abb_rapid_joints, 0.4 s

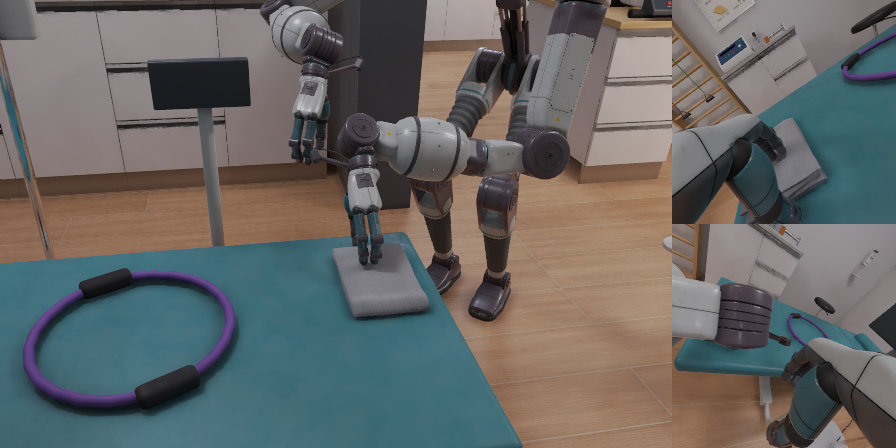R joints 49 62 -39 133 30 -65 45, 564 -224 159, 0 1 -100, 97 26 0, 70, tips 22 13 153, 30 103 155, 6 103 155. L joints 53 5 -46 93 -34 -101 83, 697 8 31, 16 16 -98, -68 -70 -22, 79, tips 20 -9 153, 29 -108 155, 6 -108 154. Torso joints 303. Camera 1599 565 688, -72 -50 -49, -58 82 1
T_ROB_R: MoveAbsJ [48.9,61.6,-39.1,132.8,29.7,-65.1,45.0], vmax, fine, tool0;
T_ROB_R: g_MoveTo 70.0;
T_ROB_R: Set_thumb [21.6,12.5,153.3];
T_ROB_R: Set_index [29.7,102.9,155.0];
T_ROB_R: Set_middle [5.9,103.0,154.6];
T_ROB_L: MoveAbsJ [53.1,4.6,-46.1,93.1,-34.3,-100.5,83.0], vmax, fine, tool0;
T_ROB_L: g_MoveTo 78.5;
T_ROB_L: Set_thumb [20.4,-9.2,153.3];
T_ROB_L: Set_index [29.4,-108.1,154.7];
T_ROB_L: Set_middle [5.6,-108.0,154.4];
Set_torso [303.4];

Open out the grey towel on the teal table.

T_ROB_R: MoveAbsJ [48.9,61.7,-39.1,132.8,29.6,-65.0,45.1], vmax, fine, tool0;
T_ROB_R: g_MoveTo 70.1;
T_ROB_R: Set_index [29.8,102.8,155.0];
T_ROB_R: Set_middle [5.9,102.8,154.5];
T_ROB_L: MoveAbsJ [53.7,4.8,-43.4,94.7,-29.0,-101.8,80.2], vmax, fine, tool0;
T_ROB_L: g_MoveTo 71.4;
T_ROB_L: Set_thumb [21.4,-14.2,153.3];
T_ROB_L: Set_index [29.4,-104.1,154.7];
T_ROB_L: Set_middle [5.6,-103.0,154.4];
